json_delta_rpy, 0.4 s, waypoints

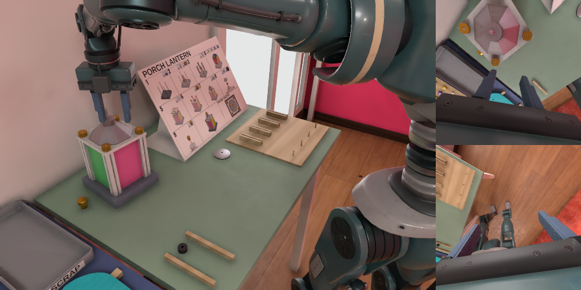R 357 -215 417, 0 0 -100, 0 -100 0, 110. L 234 625 249, 0 0 -100, -17 -99 0, 46. Base. Camera -458 493 614, 82 -12 -55, -15 -99 0

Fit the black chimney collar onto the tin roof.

{"right": {"position": {"x": -0.1, "y": 0.1, "z": 0.1}}, "left": {"position": {"x": -108.4, "y": -68.2, "z": -74.7}, "rotation": {"roll": 0.0, "pitch": 0.3, "yaw": -9.9}}, "base": {"forward": 0.0, "left": 0.1, "turn_left": 0.0}}
